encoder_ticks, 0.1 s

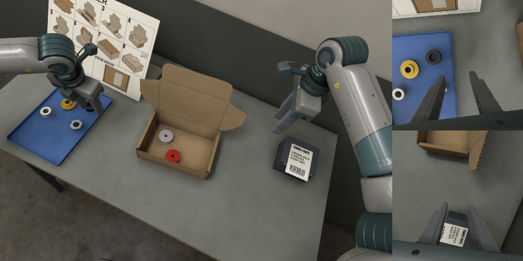R joints 96 47 -80 75 -87 103 -57, 693 -387 235, 0 5 -100, 100 -7 0, 39. L joints 91 35 -93 98 -96 83 -126, 664 165 109, 14 -2 -99, -17 -99 0, 47. Torso joints 660. Camera 266 -156 806, 51 -2 -86, 20 -97 14
3137,2579,1136,2905,1055,3217,1405,39,3085,2442,991,3159,952,2990,613,47,660

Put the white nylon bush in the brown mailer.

3141,2578,1133,2904,1057,3218,1404,39,3085,2520,984,3176,956,2982,534,43,659
